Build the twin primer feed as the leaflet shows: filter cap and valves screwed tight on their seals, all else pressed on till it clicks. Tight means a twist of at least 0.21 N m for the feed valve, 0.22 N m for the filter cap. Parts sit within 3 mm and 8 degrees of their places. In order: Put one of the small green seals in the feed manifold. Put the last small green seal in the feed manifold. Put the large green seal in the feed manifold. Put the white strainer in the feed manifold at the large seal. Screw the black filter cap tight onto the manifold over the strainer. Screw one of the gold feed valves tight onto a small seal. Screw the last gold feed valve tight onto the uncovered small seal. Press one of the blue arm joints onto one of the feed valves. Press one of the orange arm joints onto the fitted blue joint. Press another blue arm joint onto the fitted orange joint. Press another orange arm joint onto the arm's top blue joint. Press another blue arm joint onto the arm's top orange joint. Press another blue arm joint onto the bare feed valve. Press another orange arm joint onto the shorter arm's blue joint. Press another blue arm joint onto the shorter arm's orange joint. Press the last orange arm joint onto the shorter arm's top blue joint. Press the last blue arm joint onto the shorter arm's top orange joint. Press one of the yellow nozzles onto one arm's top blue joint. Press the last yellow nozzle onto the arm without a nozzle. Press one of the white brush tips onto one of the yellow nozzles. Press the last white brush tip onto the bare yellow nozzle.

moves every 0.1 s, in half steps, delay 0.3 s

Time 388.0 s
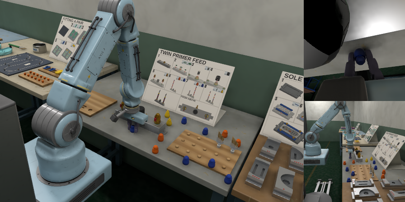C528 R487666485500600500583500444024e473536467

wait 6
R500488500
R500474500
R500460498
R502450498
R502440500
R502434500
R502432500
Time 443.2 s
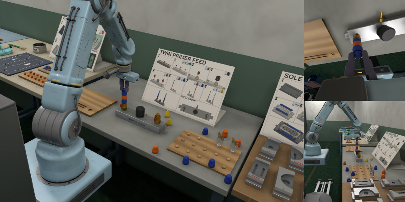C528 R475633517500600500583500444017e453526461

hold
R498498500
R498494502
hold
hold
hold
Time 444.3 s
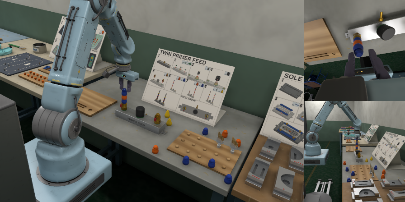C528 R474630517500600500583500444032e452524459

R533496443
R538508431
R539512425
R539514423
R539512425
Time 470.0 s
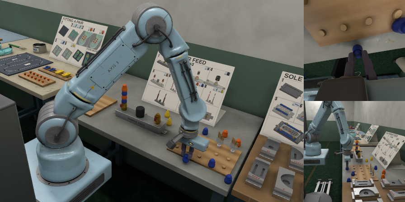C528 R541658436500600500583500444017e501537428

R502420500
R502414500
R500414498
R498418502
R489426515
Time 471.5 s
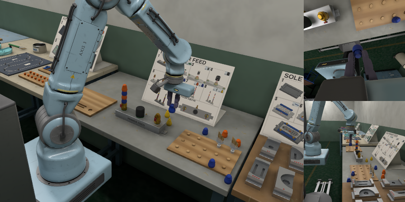C528 R522616460500600500583500444017e465516428

R444496567
R446494565
R446490567
R446492569
R448494568
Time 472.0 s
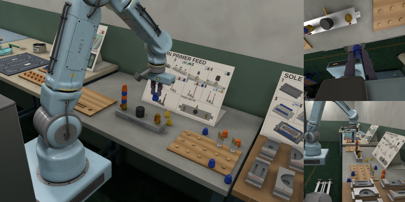C528 R508614476500600500583500444017e460515431

R448494566
R446492565
R448490566
R446492567
R446494565
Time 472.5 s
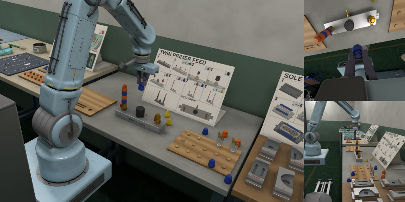C528 R491612496500600500583500444017e456516438

R452496560
R459496551
R466500541
R478506526
R489512515
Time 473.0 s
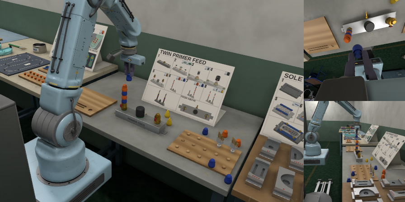C528 R479610512500600500583500444017e454518445

R497510506
hold
R500500500
hold
hold
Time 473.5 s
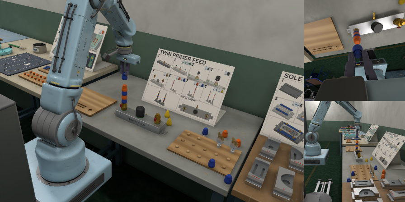C528 R475612517500600500583501444017e454520450

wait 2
R500502500
R502506498
R502512498
R502514500
R500516500
R500516498
R500516498
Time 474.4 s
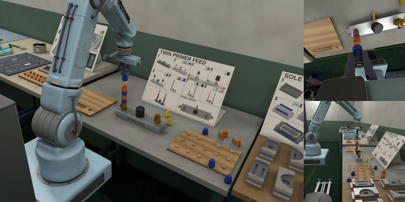C528 R475614517500600500583501444017e454520450

R500516500
hold
R500502500
hold
hold
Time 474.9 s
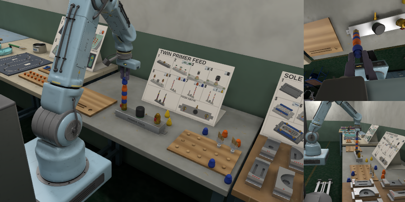C528 R475618517499600500583501444017e455521452

hold
R500502500
R500504500
R500504500
R500504500
R500504500
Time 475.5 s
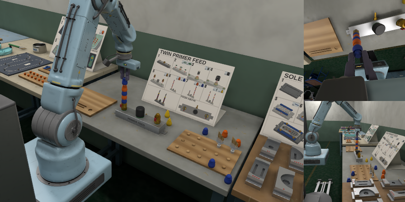C528 R475618517500600500583501444017e455521452

R500504500
R500504500
R500504500
R500506500
R500506500
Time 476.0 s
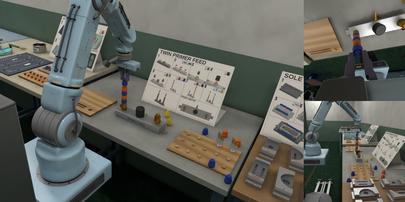C528 R475619517500600500583501444017e455522453

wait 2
R500506500
R500508500
R500508500
R500508500
R500510500
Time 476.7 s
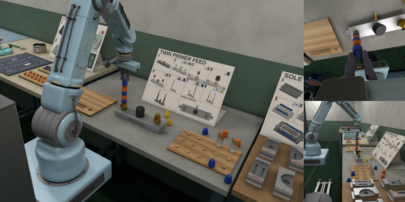C528 R475620517500600500583500444017e455522453

hold
R500512500
hold
R500514500
R500516500
hold
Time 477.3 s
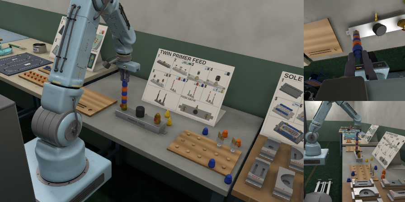C528 R475621517500600501583500444017e455522453

R500516498
R500516498
R500516498
hold
R500516500
R500518500
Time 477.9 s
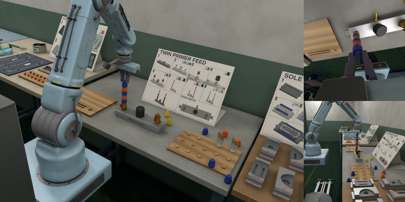C528 R475622517500600501583500444017e456522454

R500520500
R500522500
hold
R500522498
R500522498
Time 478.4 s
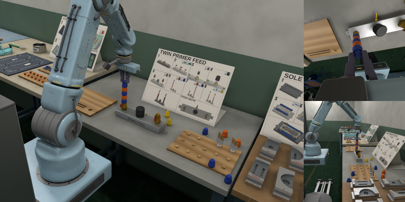C528 R475622517500600501583500444017e456522454

hold
R500524500
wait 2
R500520498
R500516500
R498512500
R498508500
R498504500
R500500500
R500496500
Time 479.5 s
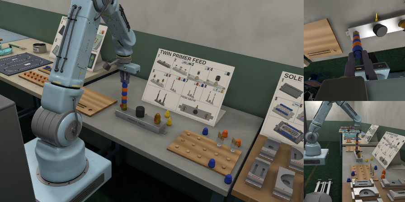C528 R475622517500600501583500444017e456523454

R500494500
hold
R500494500
hold
hold
hold
hold
hold
R500500500
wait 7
R500500500500500500515
hold
hold
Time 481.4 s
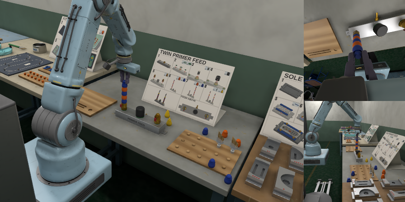C528 R475622517499600500583501444017e456522454

hold
hold
R500498500
R498494502
hold
hold
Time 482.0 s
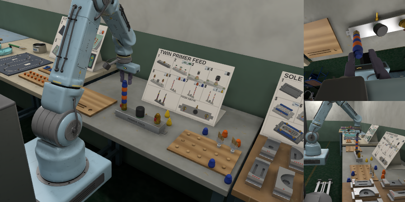C528 R475622517499600500583501444032e456522454

hold
R500490500
R502478498
R508466497
R519462494
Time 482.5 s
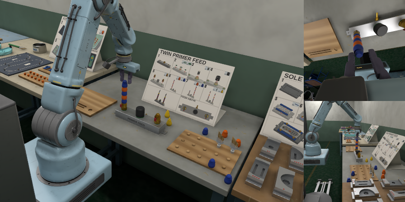C528 R475621517499600500583501444032e455522453

R539476487
R560498479
R574510477
R579512473
R581514473
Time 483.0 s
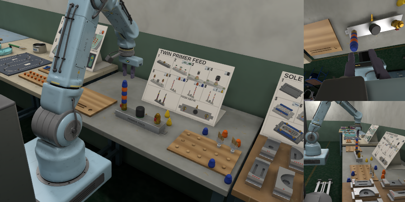C528 R479614515500600501583501444032e456520450

R583516471
R581516471
R581514473500500498500
R581514473
R583516473
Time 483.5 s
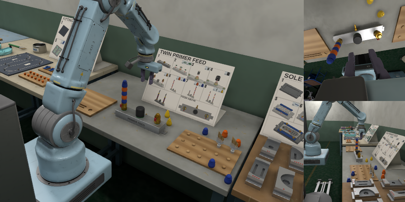C528 R501617508499600500583501444032e465523450

R581516471
R581516473
R581516473
R581516473
R581514471
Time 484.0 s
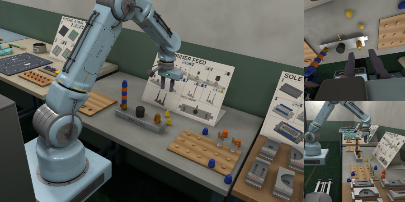C528 R525622500500600500583500444032e479529450

R581514471
R579514471
R579516471
R581516471
R579518475
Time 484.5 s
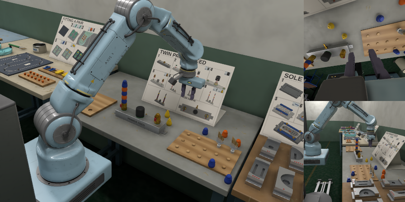C528 R545626494500600500583500444032e489535449

R566534480
R548554484
R527568492
R508572499
R500566502
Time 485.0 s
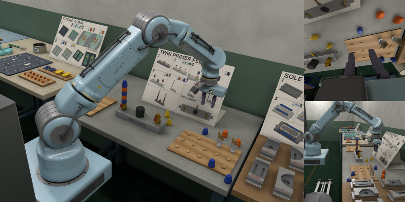C528 R566631487500600500583500444032e503546448

R498554502
R498542500
R498528500
R500514500
hold
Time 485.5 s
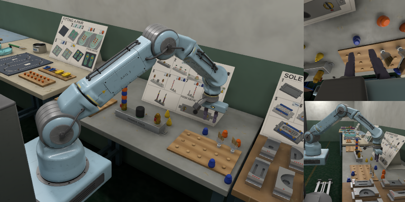C528 R569649486500600500583500444032e510555450

R500500500
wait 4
R500504500
R500508502
R500512502
R500516504
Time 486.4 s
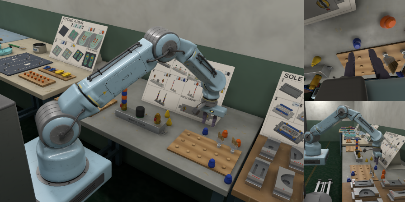C528 R569653486500600500583500444032e511557451

R500520504
R500522502
R500520500
R500518500
R500514500
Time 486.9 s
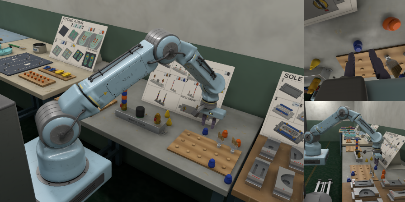C528 R569657487500600500583500444032e512559452

R500508500
R500504500
hold
hold
hold
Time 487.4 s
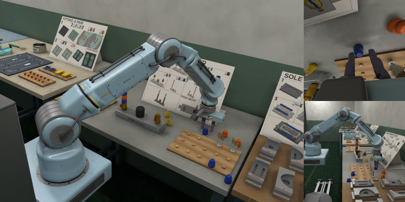C528 R569661487500600500583500444032e513561452

R500500500500500500490
hold
hold
hold
R500500500500500500486
hold
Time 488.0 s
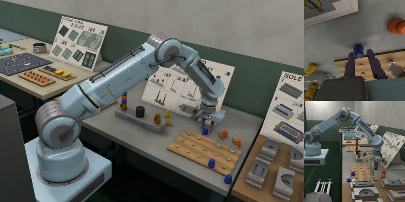C528 R569661487500600500583500444023e513562452

hold
hold
hold
hold
hold
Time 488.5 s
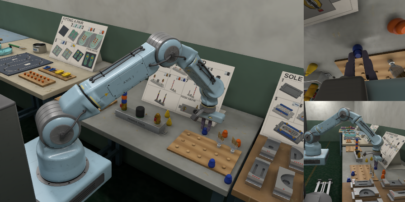C528 R569661487500600500583500444017e513562452

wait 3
R500490500
R500476500
R502462498
R502450498
R502436498
R500426498
R494420499
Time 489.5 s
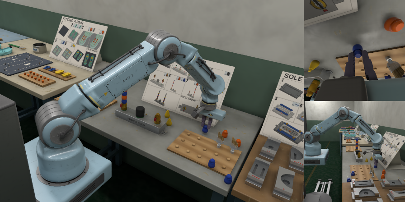C528 R569656487500600500583500444017e512559452

R484420501
R455444504
R429470506
R415484508
R415492508
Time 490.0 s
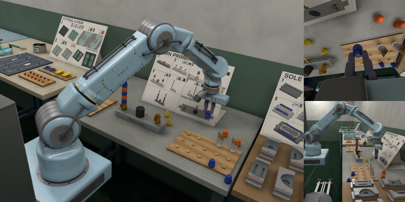C528 R567635486501600501583500444017e503546448

R413496508
R413496508
R415494508
R413496506
R417496507
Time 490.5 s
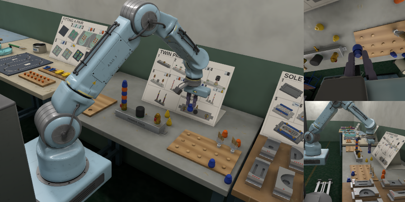C528 R544632488500600501583500444017e488534447

R421496507
R431498506
R444502503
R466510503
R482514502
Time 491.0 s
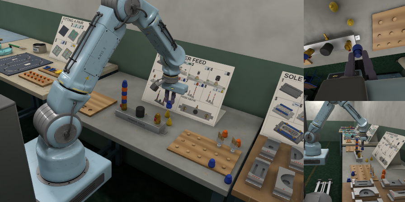C528 R523631490500600500583500444017e478527447

R494510501
hold
hold
hold
hold
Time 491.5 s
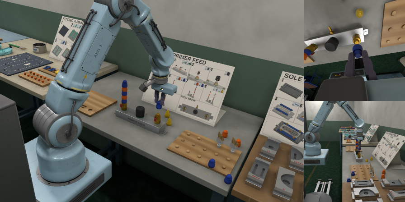C528 R514633490500600500583500444017e474525447

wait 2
R500504500
R500508500
R500514500
R500516500
R500516500
R500516500
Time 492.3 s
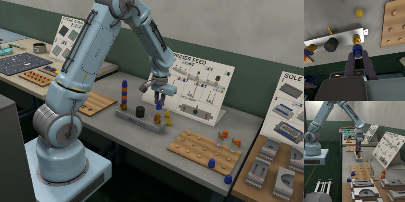C528 R515634490500600500583500444017e474526447

R500518500
R500518500
R500510500
hold
hold
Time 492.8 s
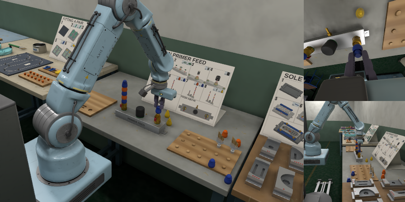C528 R514639490500600500583500444017e476528449

R500502500
hold
R500504500
R500504500
R500504500
R500504500
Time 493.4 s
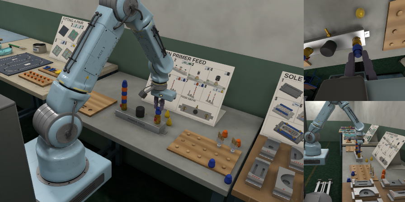C528 R515640490500600500583500444017e477528450

R500506500
R500506500
R500506500
R500508500
R500500500
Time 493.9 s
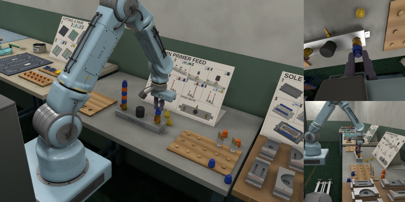C528 R514641490500600500583500444017e477529451

hold
hold
hold
hold
hold
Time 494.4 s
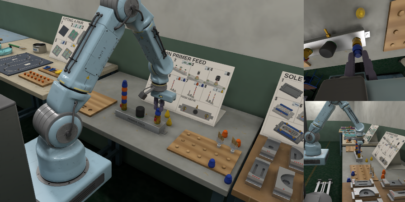C528 R514641490500600500583500444017e477529451

hold
R500500500
R500502500
R500504500
R500506500
R500508500
R500508500
R500510500
R500512500
R500512500
R500514500
hold
R500516500
hold
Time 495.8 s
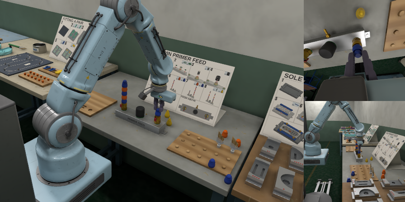C528 R514641490500600500583500444017e478529451

R500516500
R500514500
R500516500
R500518500
R500520500
hold
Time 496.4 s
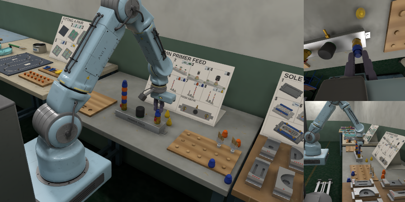C528 R514642490501600500583500444017e478529452

R502522500
R502522500
R502522500
R500522500
R500524500
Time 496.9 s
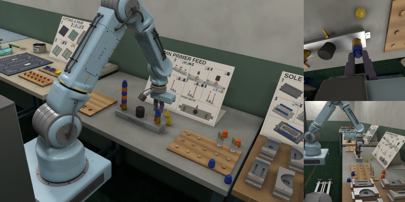C528 R514643490501600500583500444017e478530452

R502502502500500500500
R502502500
hold
hold
hold
hold
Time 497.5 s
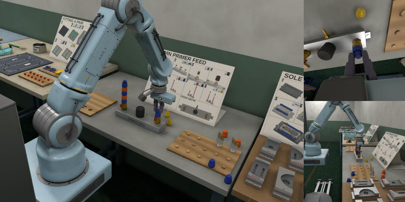C528 R514643490501600500583500444017e478530452

R502498500500498502500
R502496500
R502496500500500500500
hold
hold
hold
